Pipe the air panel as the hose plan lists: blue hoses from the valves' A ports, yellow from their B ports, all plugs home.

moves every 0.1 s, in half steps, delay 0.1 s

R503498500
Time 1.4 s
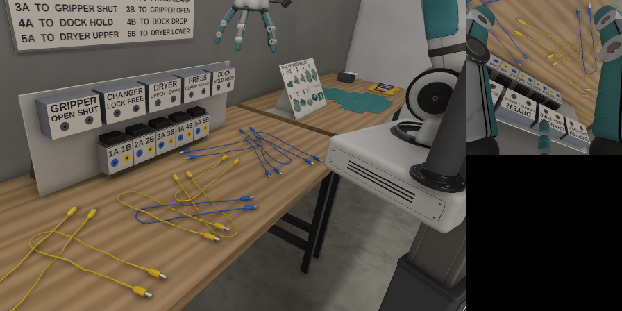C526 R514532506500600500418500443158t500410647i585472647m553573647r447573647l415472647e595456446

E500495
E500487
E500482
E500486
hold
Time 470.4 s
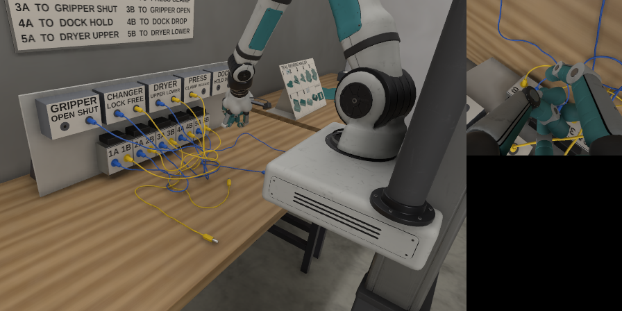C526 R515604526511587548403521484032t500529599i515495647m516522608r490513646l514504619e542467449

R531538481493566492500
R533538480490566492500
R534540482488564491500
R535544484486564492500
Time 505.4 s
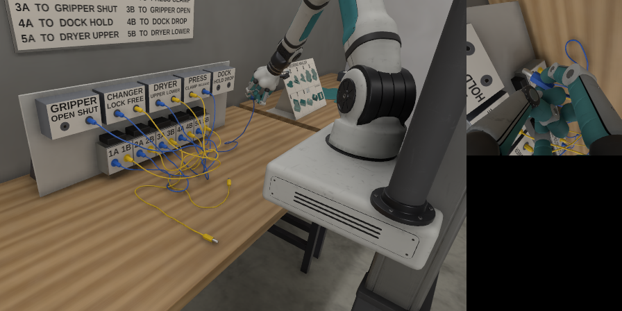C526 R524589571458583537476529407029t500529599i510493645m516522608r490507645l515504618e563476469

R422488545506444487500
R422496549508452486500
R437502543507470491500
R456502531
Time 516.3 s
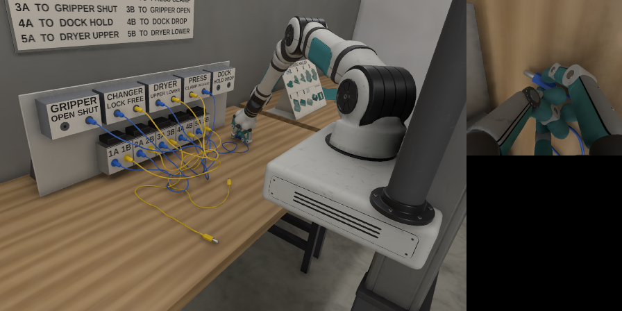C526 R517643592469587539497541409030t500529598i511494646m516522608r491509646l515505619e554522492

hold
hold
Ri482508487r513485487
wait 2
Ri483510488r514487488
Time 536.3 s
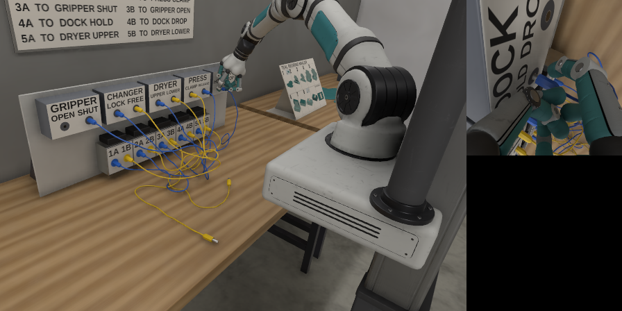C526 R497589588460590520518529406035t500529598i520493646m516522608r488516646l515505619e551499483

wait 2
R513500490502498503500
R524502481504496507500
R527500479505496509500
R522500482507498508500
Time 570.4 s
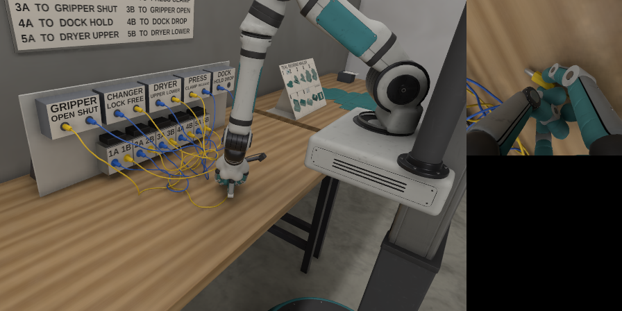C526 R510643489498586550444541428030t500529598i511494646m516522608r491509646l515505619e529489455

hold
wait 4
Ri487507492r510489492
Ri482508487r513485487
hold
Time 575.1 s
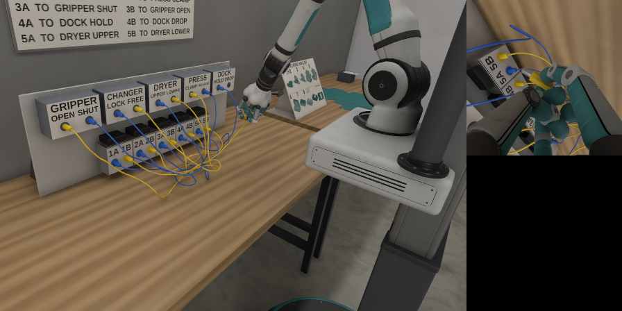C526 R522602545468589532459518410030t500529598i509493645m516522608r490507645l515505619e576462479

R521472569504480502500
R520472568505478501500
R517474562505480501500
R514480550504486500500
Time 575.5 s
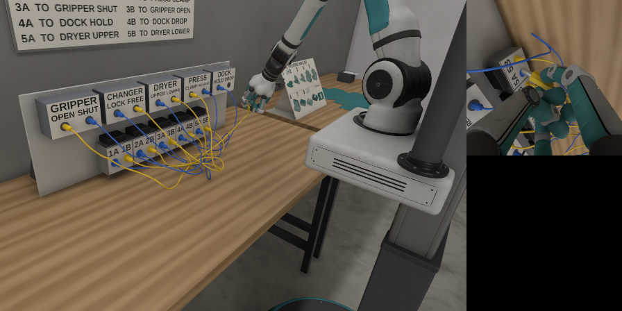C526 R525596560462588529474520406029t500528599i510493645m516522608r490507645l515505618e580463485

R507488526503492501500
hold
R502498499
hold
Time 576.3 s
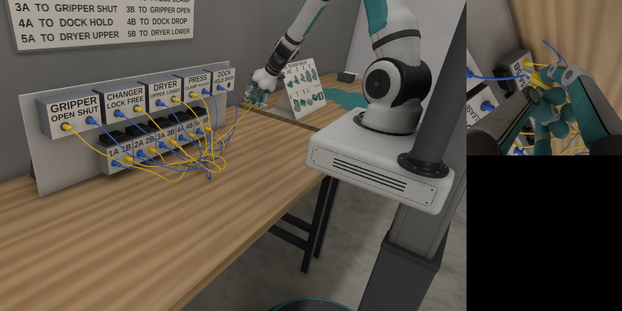C526 R526594566460587528479521405029t500529598i510493645m516522608r490507645l515505619e581464486

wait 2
R508488521502492499500
R512480544505486497500
R513478557506484499500
R512476558506482499500
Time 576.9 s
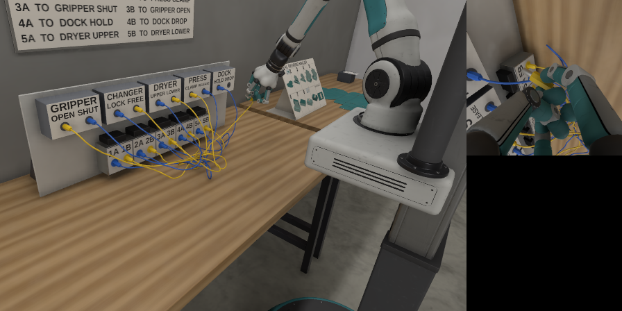C526 R528591574459587527487524404030t500529598i510493645m516522608r490507645l515505619e582466489

R507478559508480498500
R497482558508478498500
R485486556508478498500
R474492553510478497500
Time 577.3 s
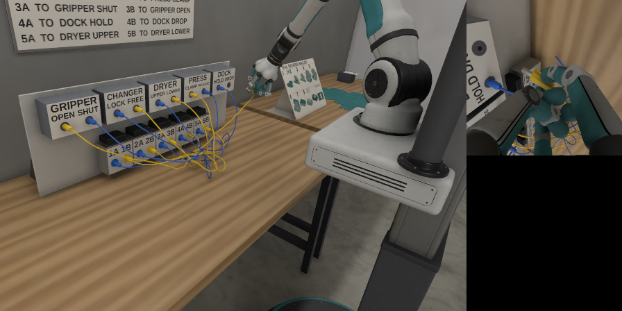C526 R527588587456586525504529404029t500528599i510493645m516522608r490507645l515505618e582470496

R463498548510478497500
R458502542508480498500
R458502535504488500500
R464502529
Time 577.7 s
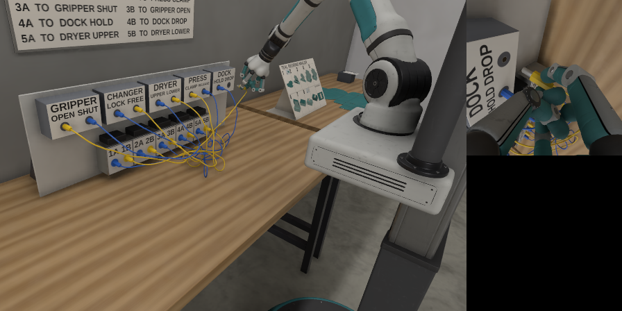C526 R518588596455586523517534407030t500529598i510493645m516522608r490507645l515505619e578478503

R480500517
hold
R501496497
hold
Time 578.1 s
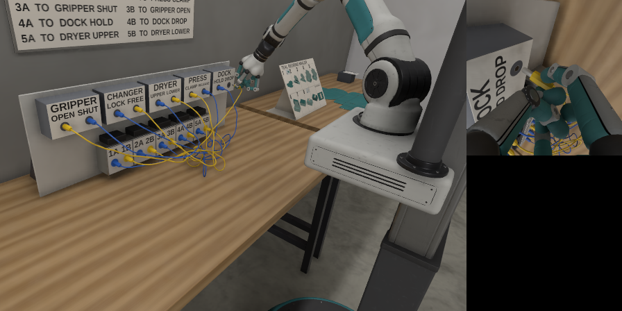C526 R515589599455586523517534408029t500528599i510493646m516522608r490507645l515505618e576480504

hold
hold
hold
R501498497
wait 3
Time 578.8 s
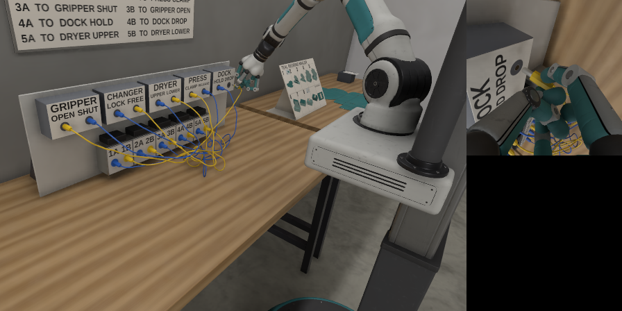C526 R515589598455586523517534408029t500528599i510493646m516522608r490507645l515505618e576480504

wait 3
R496498500499494498500
R490498503497490495500
R490500503497492495500
R492500502498494497500
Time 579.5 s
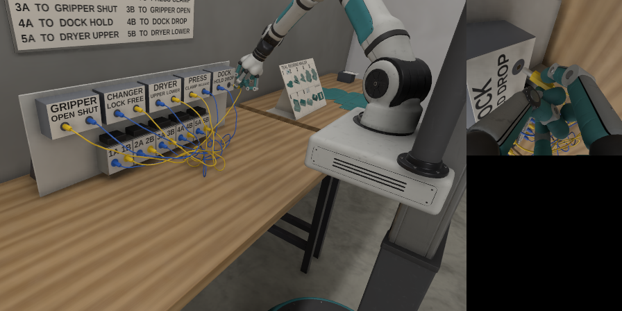C526 R513589599456587520522532408030t500529598i510493646m516522608r490507645l515505619e575482506

R493496504499496498500
R491496505
R495498503
hold
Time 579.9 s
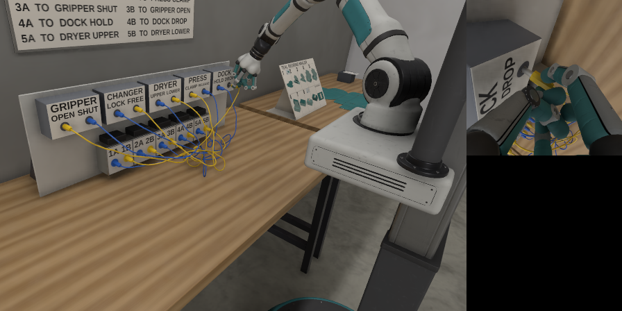C526 R511589600456588518525531408029t500528599i510493646m516522608r490507645l515505618e574484507

hold
hold
hold
hold
Ri493506497r508495497
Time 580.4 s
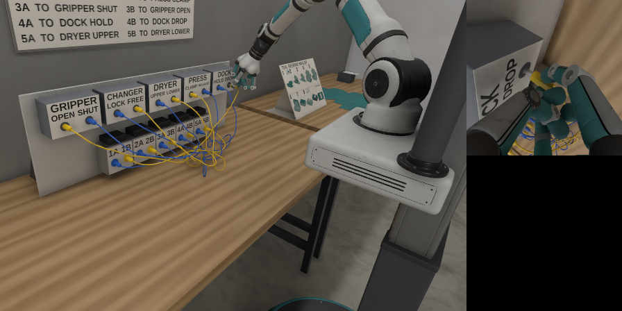C526 R511589600456588518525531408030t500529598i510493646m516522608r490507645l515505619e574484507

Ri482509487r515486487
hold
hold
hold
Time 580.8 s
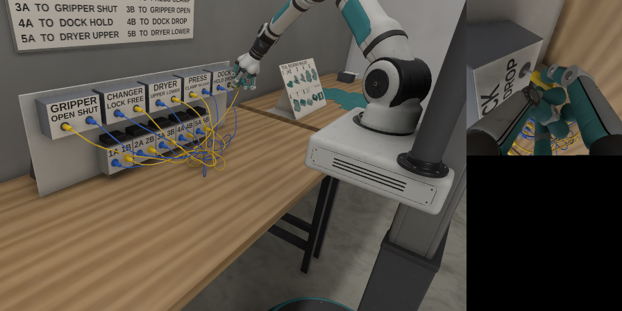C526 R511589600456588518525531408030t500528598i509493646m516522608r490507646l515505618e574484507

Ri483510487
hold
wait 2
R500498500500504500500
R497496499500508500500
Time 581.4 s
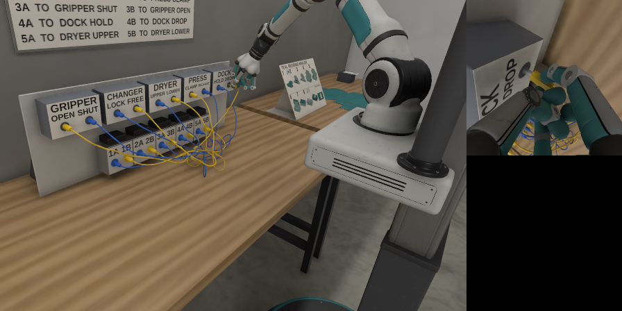C526 R511589600456588519524531408030t500529598i509493646m516522608r490507646l515505619e574484507

R490494506500510500500
R485494509500508500500
R487498506500504500500
R494498501500502500500
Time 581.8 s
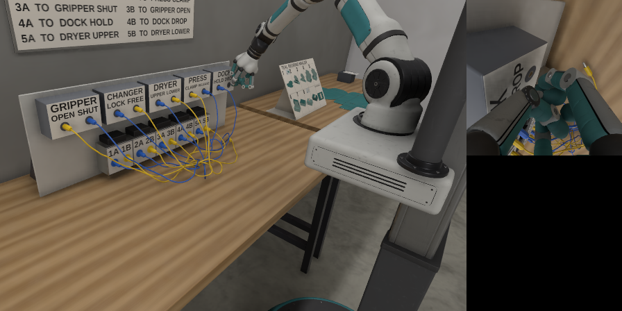C526 R509588602458588521518531407025t500528599i504497642m516522608r495502642l515505618e572485507

R500498500
hold
R508502493
R510502489
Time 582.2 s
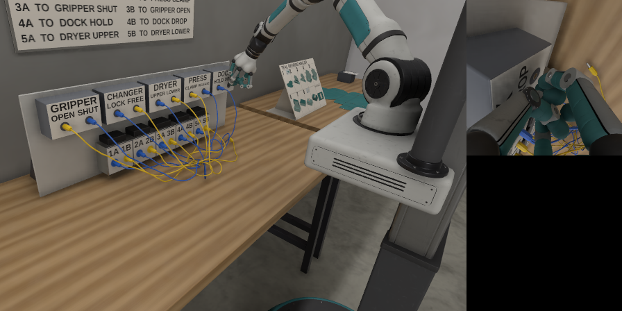C526 R509589602458588521518531407025t500529598i504497642m516522608r495502642l515505619e572484507

R508500493
hold
hold
hold
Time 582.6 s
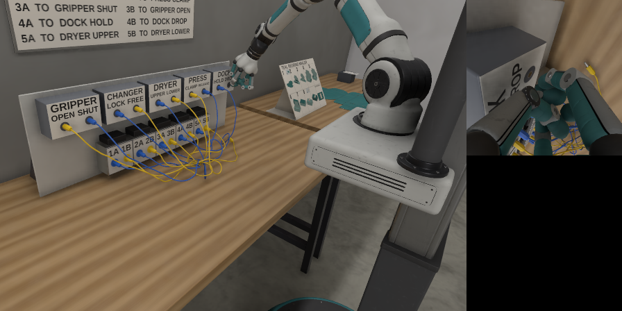C526 R509589601458588521518531407025t500528598i504497642m516522608r495502642l515505618e573484507

Ri501502502r503500501
Ri512498505r496511505
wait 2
Ri504499501
Rr499501500
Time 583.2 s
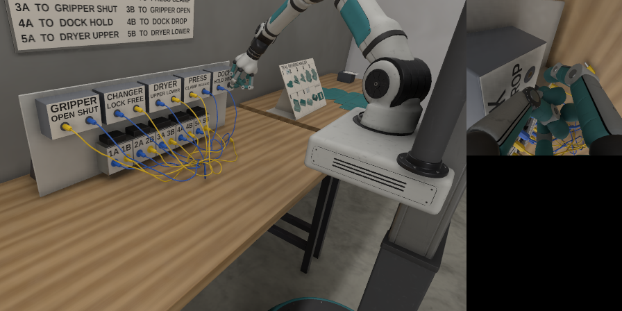C526 R509589601458588521518531407032t500529598i515495647m516522608r491513647l515505619e573484507

hold
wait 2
R524496481
R546494463
R563494450500506500500
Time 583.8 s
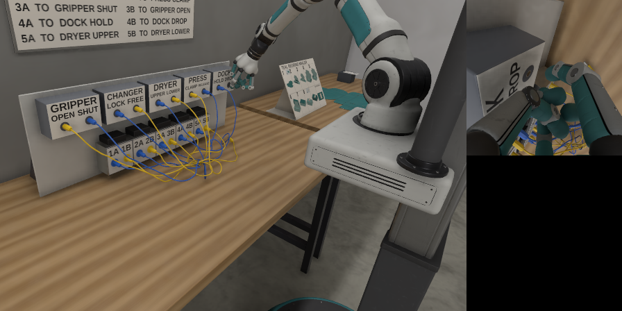C526 R513589599458588521518531407032t500529598i515495647m516522608r491513647l515505619e575480504

R573502442498516501500
R568522443499530503500
R556544445502544503500
R539566453503548501500
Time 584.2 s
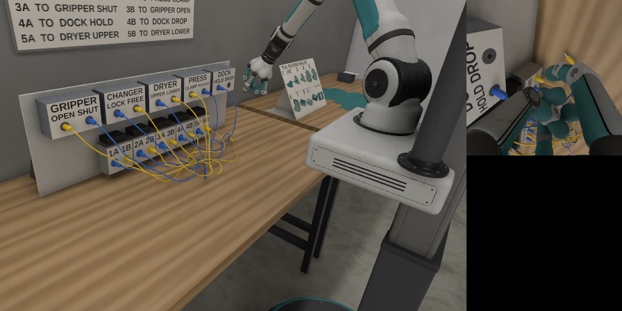C526 R527592587460587528501531405032t500529598i515495647m516522608r491513647l515505619e581471496

R523582461505546497500
R511592468508542493500
R506592471507536491500
R500592472505528490500
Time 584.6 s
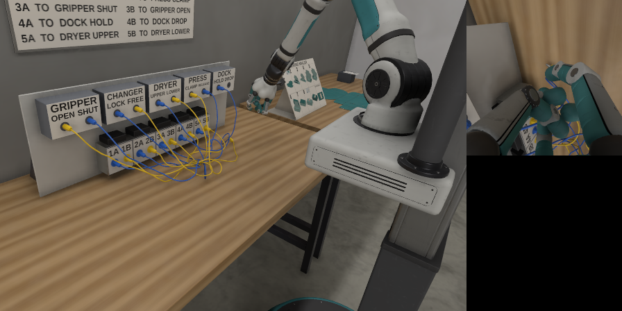C526 R532610580475587543470535411032t500528598i515495647m516522608r491513647l515505618e573476499

R495590473505522490500
R491574477505512492500
R492554484502504496500
R497528490
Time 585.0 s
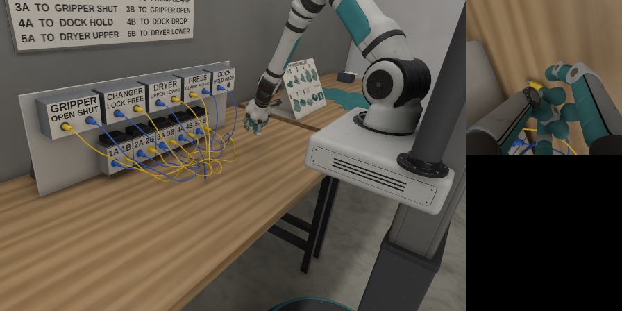C526 R531628575487587548461540417032t500529598i515495647m516522608r491513647l515505619e564485504

hold
hold
hold
hold
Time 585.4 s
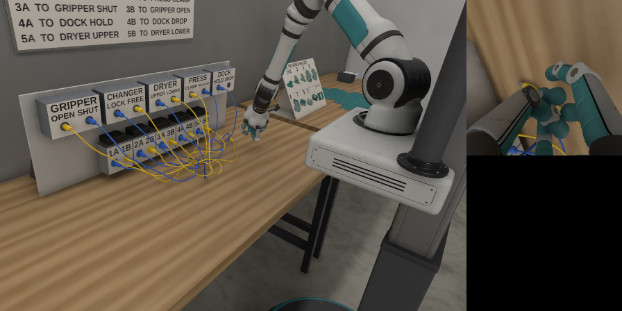C526 R530631574487586548461541417032t500528598i515495647m516522608r491513647l515505618e564486504

R495510515
R488520531
R484526535
R480524533
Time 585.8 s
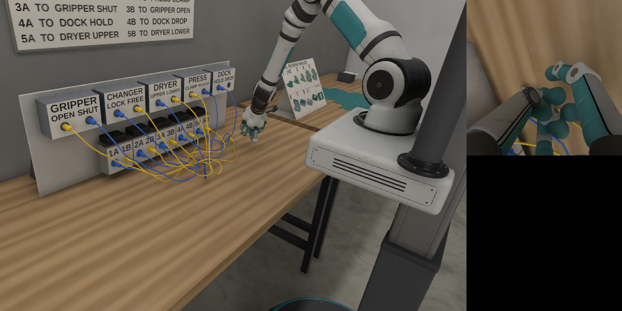C526 R527635581487587548461540417032t500529598i515495647m516522608r491513647l515505619e562491507

R471518522500496500500
R462512511500490500500
R457506495500486500500
R457500486500486500500
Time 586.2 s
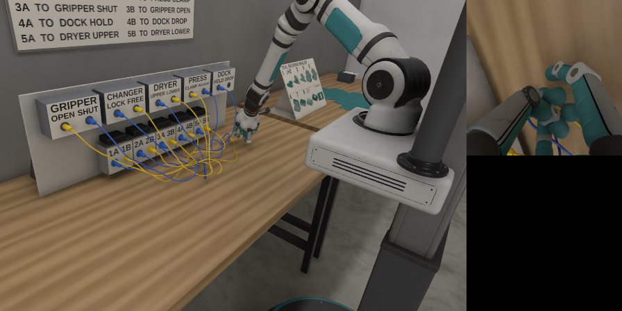C526 R518638582484587547468540414032t500528599i515495647m516522608r491513647l515505618e559497509

R458498481500488500500
R464498482501490502500
R478498490501494502500
hold
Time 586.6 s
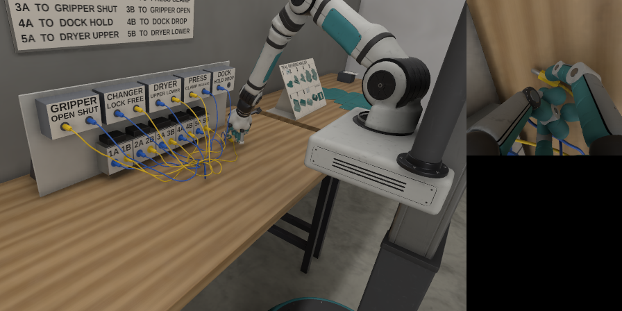C526 R512638579481587546473541413032t500529598i515495647m516522608r491513647l515505619e556497507

hold
hold
hold
hold
R502506499500498500500
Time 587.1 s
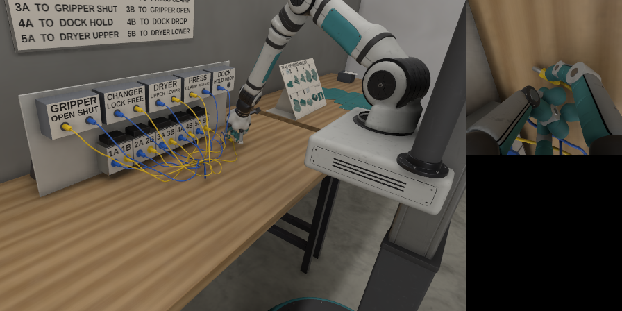C526 R512638580481587546473540413032t500528599i515495647m516522608r491513647l515505618e556497507

R503512501500496500500
R501516502500496500500
R501514502500496500500
R500514500500496500500
